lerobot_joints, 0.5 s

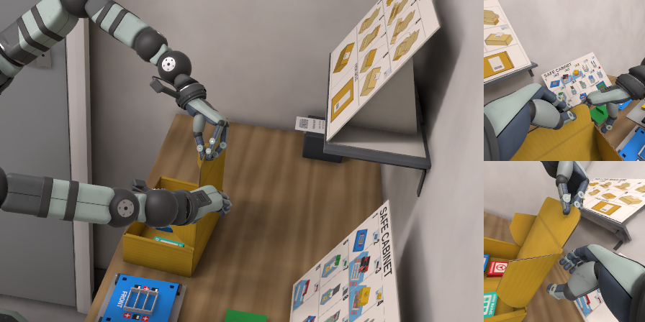R joints 117 26 46 71 -7 -30 -44, 647 -48 963, 1 50 -87, 69 62 37, 40, tips 12 13 105, 18 65 105, 3 66 105, -11 67 102. L joints 138 17 40 81 6 -16 0, 635 6 1064, 6 -59 -81, -97 15 -19, 0, tips 14 -33 104, 18 -43 106, 3 -41 104, -10 -40 103. Torso joints 615. Base. Camera 798 -1143 1812, -7 84 -54, 98 15 10
{"right_j1.pos": 116.6, "right_j2.pos": 26.3, "right_j3.pos": 45.5, "right_j4.pos": 70.7, "right_j5.pos": -7.0, "right_j6.pos": -30.0, "right_j7.pos": -44.1, "right_grip.pos": 50, "right_thumb_x.pos": 12.2, "right_thumb_y.pos": 13.0, "right_thumb_z.pos": 104.5, "right_index_x.pos": 17.8, "right_index_y.pos": 65.5, "right_index_z.pos": 105.2, "right_middle_x.pos": 3.3, "right_middle_y.pos": 65.6, "right_middle_z.pos": 105.4, "right_ring_x.pos": -10.8, "right_ring_y.pos": 66.5, "right_ring_z.pos": 102.3, "left_j1.pos": 137.8, "left_j2.pos": 17.0, "left_j3.pos": 39.6, "left_j4.pos": 81.3, "left_j5.pos": 6.4, "left_j6.pos": -16.1, "left_j7.pos": -0.3, "left_grip.pos": 0, "left_thumb_x.pos": 13.6, "left_thumb_y.pos": -32.6, "left_thumb_z.pos": 104.4, "left_index_x.pos": 18.1, "left_index_y.pos": -42.6, "left_index_z.pos": 105.6, "left_middle_x.pos": 3.0, "left_middle_y.pos": -41.4, "left_middle_z.pos": 103.7, "left_ring_x.pos": -10.4, "left_ring_y.pos": -39.5, "left_ring_z.pos": 102.7, "t1.pos": 614.8, "forward.pos": 0.0, "left.pos": 0.0, "turn_left.pos": 0.0}

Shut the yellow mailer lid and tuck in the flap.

{"right_j1.pos": 116.4, "right_j2.pos": 26.2, "right_j3.pos": 45.5, "right_j4.pos": 70.5, "right_j5.pos": -7.1, "right_j6.pos": -30.0, "right_j7.pos": -44.2, "right_grip.pos": 50, "right_thumb_x.pos": 12.3, "right_thumb_y.pos": 12.9, "right_thumb_z.pos": 104.5, "right_index_x.pos": 18.1, "right_index_y.pos": 65.6, "right_index_z.pos": 105.1, "right_middle_x.pos": 3.3, "right_middle_y.pos": 65.0, "right_middle_z.pos": 105.0, "right_ring_x.pos": -10.8, "right_ring_y.pos": 66.3, "right_ring_z.pos": 102.3, "left_j1.pos": 140.5, "left_j2.pos": 22.1, "left_j3.pos": 38.9, "left_j4.pos": 97.1, "left_j5.pos": 2.7, "left_j6.pos": 5.3, "left_j7.pos": -8.4, "left_grip.pos": 0, "left_thumb_x.pos": 16.3, "left_thumb_y.pos": -62.5, "left_thumb_z.pos": 88.9, "left_index_x.pos": 15.5, "left_index_y.pos": -23.0, "left_index_z.pos": 95.8, "left_middle_x.pos": 3.5, "left_middle_y.pos": -35.8, "left_middle_z.pos": 100.3, "left_ring_x.pos": -9.5, "left_ring_y.pos": -34.5, "left_ring_z.pos": 100.2, "t1.pos": 615.4, "forward.pos": 0.2, "left.pos": 0.0, "turn_left.pos": 0.0}
